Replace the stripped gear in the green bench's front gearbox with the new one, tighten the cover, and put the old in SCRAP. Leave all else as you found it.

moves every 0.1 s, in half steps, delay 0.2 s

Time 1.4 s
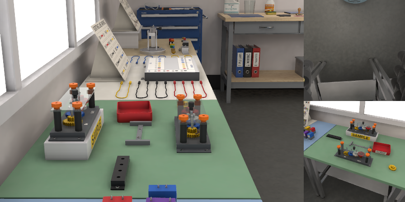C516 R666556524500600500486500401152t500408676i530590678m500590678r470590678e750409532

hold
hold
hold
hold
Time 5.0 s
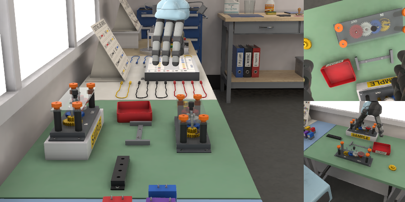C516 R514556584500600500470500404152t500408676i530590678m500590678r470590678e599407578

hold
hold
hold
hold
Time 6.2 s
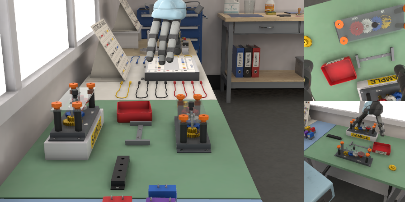C516 R512555585500600500470500405152t500407676i530614665m500590678r470614665e596407579

Ri500504496r500504496
R506494494500498500500t500504500i500503497m500497500r500503497
R518486483500494500500t500507500m500493500
R539482462500486500500t500509500m500491500
R557486443500476500500t500510499m500490499
R569492431500472500500t500510499m500490499
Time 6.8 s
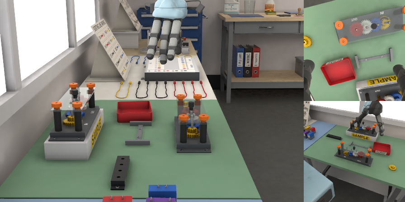C516 R514554583500600500472500404152t500411676i530621660m500586679r470621660e598406578

R572496428500470500500t500508500m500496500
R562500438500476500500t500499500m500497500
R545500454499484498500t500499500
R527500474499492498500t500501500
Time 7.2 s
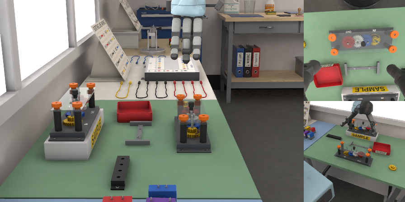C516 R527552570500600501490500400128t500423676i530621660m500575678r470621660e608400571

R510500490t500500499m500498500
Rt500506501i500502498m500489501r500502498
Rt500501500i500504497m500499500r500504497
Rt500502500i500505496m500502500r500505496
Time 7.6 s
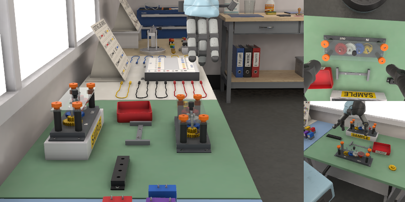C516 R534552563500600501498501400127t500423676i530621660m500573678r470621660e612398568

R500500509497520499500t500502499i500504496m500500499r500504496
R503502526499554498500t500505500m500494500
R504504539500584500500t500508500m500490500
R502504540500598500500t500510500m500489500
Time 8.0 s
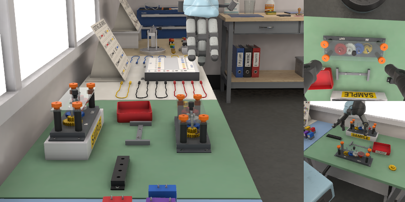C516 R533552564500600500493500400122t500425676i530624658m500571678r470624658e611398568

R503504537500602500500t500510500m500488500
R502506536500602500500t500508500m500488500
R502510533500602500500t500507500m500488500
R503510530500602500500t500507500m500489500
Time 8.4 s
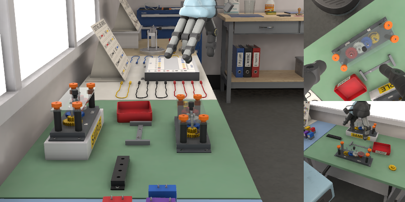C516 R534553571500600500440500420103t500433676i530621660m500560678r470621660e611398566

R502512529499600498500t500508500m500489500
R501512527501598497500t500509500m500488500
R500514525502598499500t500509500m500488500
R501516522500598500500t500509500m500488500
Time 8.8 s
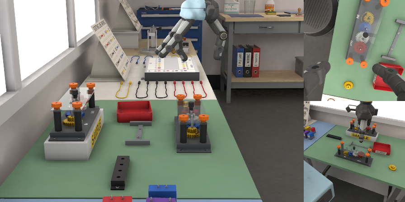C516 R534555578500600499402500482081t500441676i530621660m500546678r470621660e608398565

R503516521500598500500t500510500m500495500
R500518521500600500500t500511500m500496500
R501520518502602499500t500512500m500498500
R501522518502602499500t500512500
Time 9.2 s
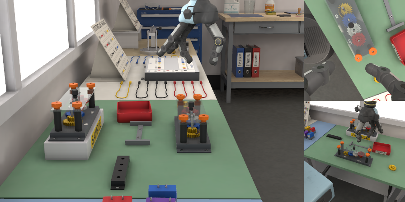C516 R535559583500600499419501558056t500452676i530621661m500531678r470621660e604400562

R501524518502602499500t500505499i500503497m500492498r500503497
R500526516500604500500t500501500i500504496m500499500r500504496
R501526513500606500500t500503500i500504496r500504496
R502526512502608499500t500506499i500504496m500495499r500504496
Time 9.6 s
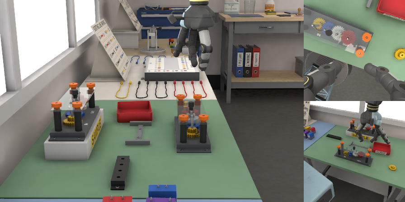C516 R535563587500600499480501598040t500464676i530621661m500528678r470621661e598402559

R502530512502610499500t500517495i500501499m500477492r500501499
R499532510502608499500t500502500i500505496m500502501r500505496
R500534509502608499500t500499501i500503497m500509502r500503497
R501536506502608499500i500505496r500505496
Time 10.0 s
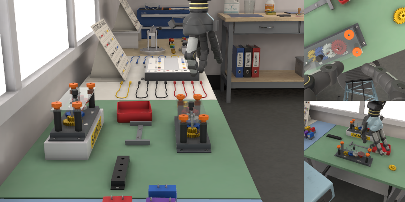C516 R535569590500600499556501583026t500470675i530619662m500520676r470619662e591405554

R501540506501608502500t500497501i500505496r500505496e456528474
R500540504501602502500e458530478
R502538503500590500500e458530478
R500528500502564499500e467524482
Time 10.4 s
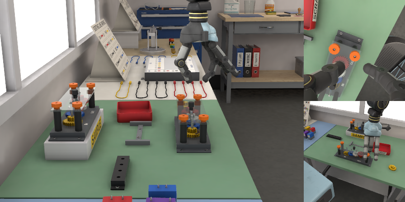C516 R535576591501600499596500528034t500470676i530620661m500527678r470620661e581411548

R500514500502530499500e483512491
Re496504497
hold
hold
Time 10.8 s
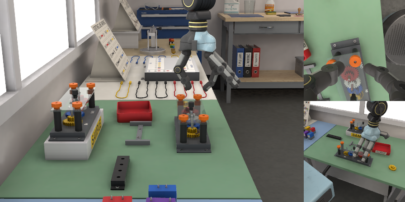C516 R535583591500600500596500472036t500469676i530625657m500528678r470625657e575415544

hold
R501516497
R501532497
R501538497
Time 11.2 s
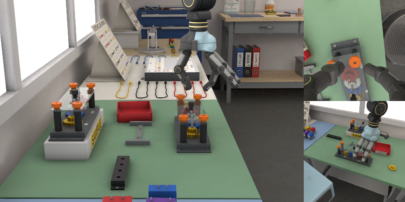C516 R535583592500600500596500472036t500469676i530625657m500528678r470625657e575415544

R500528500
R502516499
hold
R500500500
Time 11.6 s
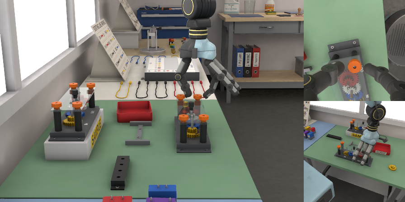C516 R535589591500600500596499472036t500469676i530625657m500528678r470625657e570419547

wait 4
R497500499
hold
hold
Rt500498501
hold
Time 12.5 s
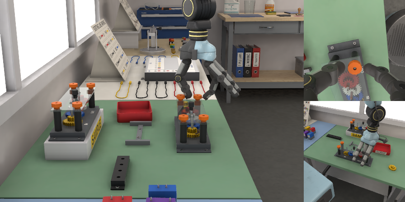C516 R535590591500600500596500472035t500470676i530625657m500528678r470625657e570419547

Rt500502500m500497500
R500498500t500505500m500496500
hold
Rt500505500m500496500
Rt500505500m500496500
Rt500505500m500496500
Rt500501500m500499500
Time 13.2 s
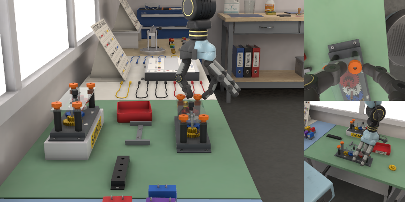C516 R535589591500600500596500472027t500475676i530625657m500525678r470625657e570419547

Rt500505498i500497502m500490497r500497502
Rt500512495i500494506m500481492r500493506
Rt500517493i500493506m500474489r500493506
R500500500500478500500i500492506r500492506
R499500498500436500500i500492506m500475490r500492506
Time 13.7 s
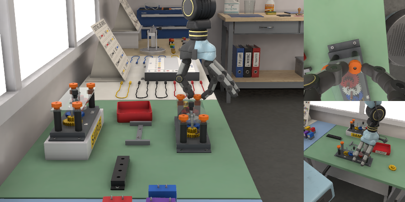C516 R535589591500600500596500472022t500477676i530622659m500523678r470622659e570419547

R500498500498406501500i500492506r500492506
R500498500498394501500i500492505r500492505
R500498500500394500500i500492505r500492505
R500498500501394502500i500492505r500492505
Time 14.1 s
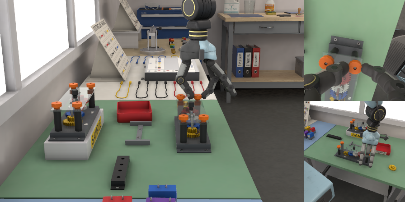C516 R535589591500600499598500520021t500478675i530612667m500522677r470611667e572418552

R500498500498394501500i500492505r500492505
R500498500498396501500i500492504r500492504
R498500501500396500500
R498498501501396502500
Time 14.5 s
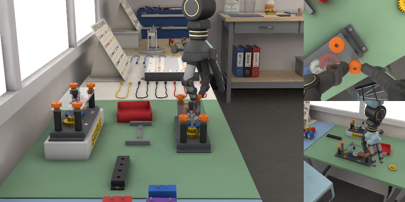C516 R535589591500600500556500583021t500478675i530602673m500522677r470602673e576416562

R497498499498418501500i500497501r500497501
R497498499498458501500
hold
hold
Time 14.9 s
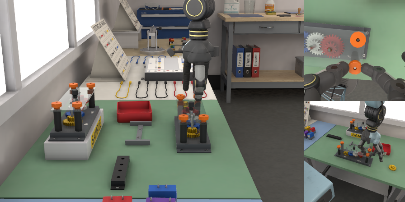C516 R535589591500600500494500600021t500478675i530596676m500522677r470596676e579415570

R500500504t500512496m500481493
R505498509t500504499m500493498
R514498517t500500499m500501500
R523500528t500501499
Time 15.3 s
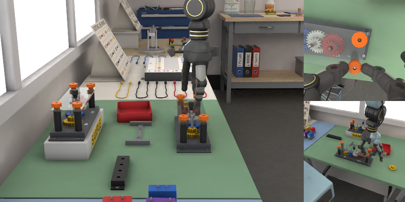C516 R535589591500600500493500600021t500478675i530595676m500522677r470595676e579415571

R529500539t500502499m500503500
R522500543t500504499
R501500543t500504498m500504500
R484500541e499510523
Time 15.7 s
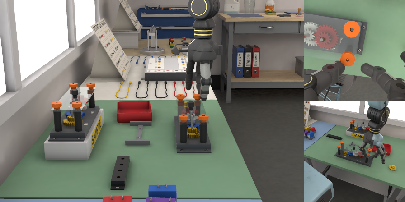C516 R540589596500600499492501600030t500470677i530595676m500523677r470595676e581415574

R467500532t500504498e491512517
R457500522e485514506
R450500505e479514496
R455502489t500499500e477512488
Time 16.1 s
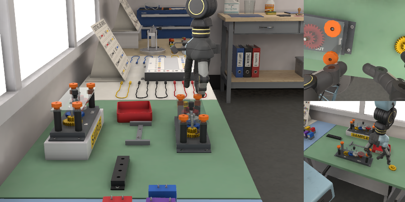C516 R538589603500600499492501600029t500474675i530595676m500526677r470595676e582416579

R468500472t500498500e483506478
R485500460t500496501i500513493r500513493e490500474
R506500458i500517491m500501501r500517491e500492475
R523498467t500496502i500517490r500517490e506488483
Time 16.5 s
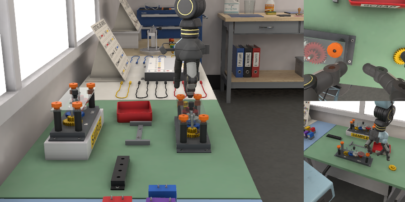C516 R529589600500600499493501600029t500474674i530595676m500526677r470595676e578418577

R533500477i500513491r500513491e511488491
R542500488t500496501i500508494r500508494e515490498
R543502503e516492507
R538500515e517492514
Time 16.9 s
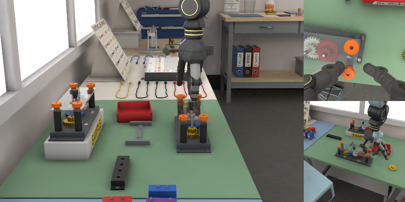C516 R531589594500600500494500600035t500470676i530614665m500527678r470614666e579416573

R531500526t500503500e515496519
R523500533t500505499e513498523
R504500539t500506499
R486500540t500507499
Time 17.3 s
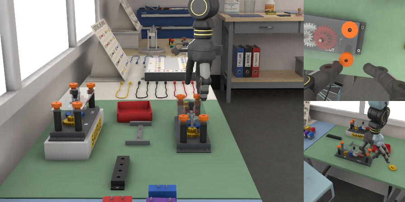C516 R540589596500600499493501600039t500465677i530618662m500527678r470618662e582415575

R467500535t500508498
R454498524
R440498511t500507498
R445502487
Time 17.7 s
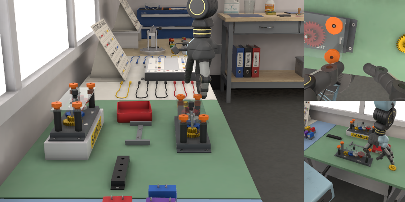C516 R539589603501600499492501600034t500470676i530618662m500527678r470618662e582416579

R465502469t500499501
R486500462t500497501i500501499r500501499
R505500460t500496501i500504497r500504497
R523498467t500495501
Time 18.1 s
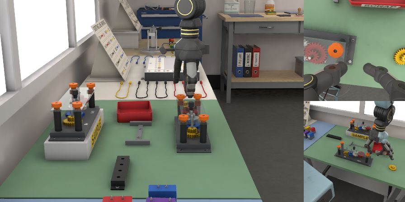C516 R529589601500600499493501600030t500475675i530618662m500527678r470618662e578418577

R533498477
R542500488t500495501
R540502503
R537502513t500501500
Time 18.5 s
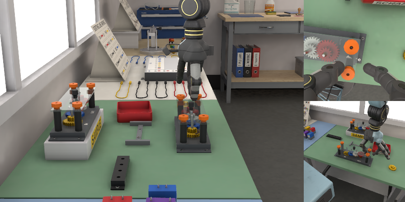C516 R533589594500600500494500600036t500468676i530622659m500527678r470622659e579416573

R533500525t500503499
R524498535t500505499
R504498539
R483500539t500506499
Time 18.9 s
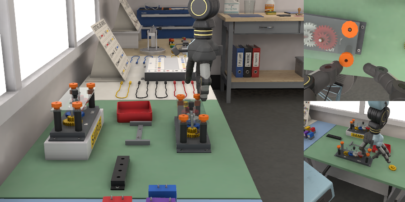C516 R539589596500600499494501600039t500465677i530622659m500527678r470622659e582415575

R467500535t500507499
R453498526t500507499
R441500510t500507499
R442502487
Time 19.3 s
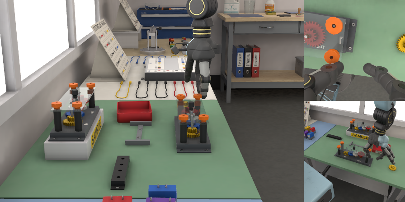C516 R539589603502600499492501600035t500469676i530622659m500527678r470622659e582416579

R463500470t500498500
R483498461t500496500
R505500460t500496501i500501499m500501500r500501499
R522500465t500496501i500502499r500502499
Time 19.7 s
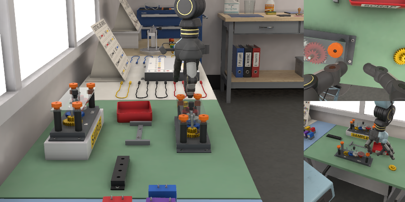C516 R529589600500600499493501600030t500474675i530622659m500527678r470622659e578418577

R533500477t500496501
R542500488t500496501
R542500502
R537500513
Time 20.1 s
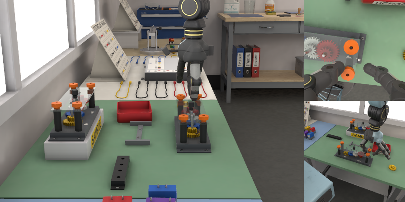C516 R533589594500600500494500600037t500468676i530624658m500528678r470624658e578416572

R530500525t500503499
R522500536t500504499
R504500539t500506499
R486500540e499508526
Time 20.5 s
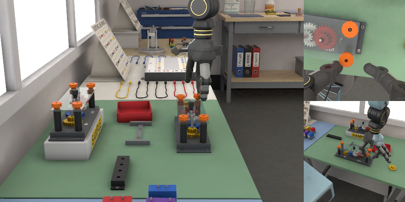C516 R539589596500600499494501600040t500465677i530624658m500528678r470624658e582415574

R467500535t500507499e493512520
R453498526t500507498e487514510
R440498511t500506498e479514496
R443502488e474514487
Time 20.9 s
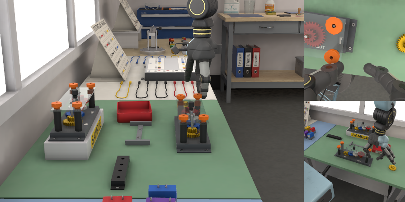C516 R540589603501600499492501600038t500468676i530624658m500528678r470624658e582416579

R465502469t500498501
R483500461t500497501
R505498460t500496501
R522500465t500495501
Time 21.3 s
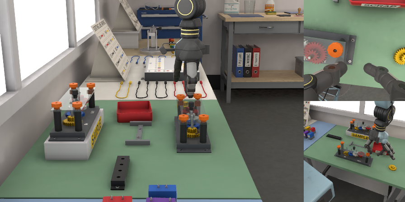C516 R529589601500600499493501600031t500474674i530624658m500528678r470624658e578418577

R533500477t500495501
R540500489t500496501
R527500499
R511500503
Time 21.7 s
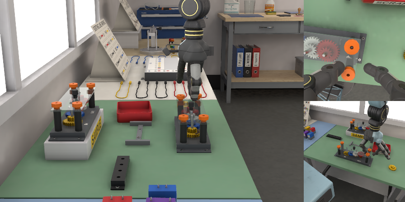C516 R533589594500600500494500600037t500468676i530624658m500528678r470624658e578416573

Rt500502500
Rt500503500
R505500504
R514498508t500504500
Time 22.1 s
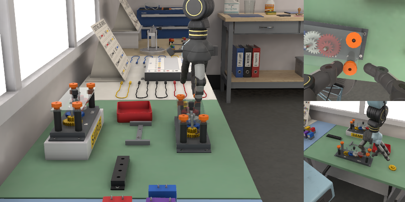C516 R535589594500600499494501600039t500466676i530624658m500528678r470624658e580415573

R526498513t500505499
R530498525t500506499
R524500535t500507498
R503500542t500507498
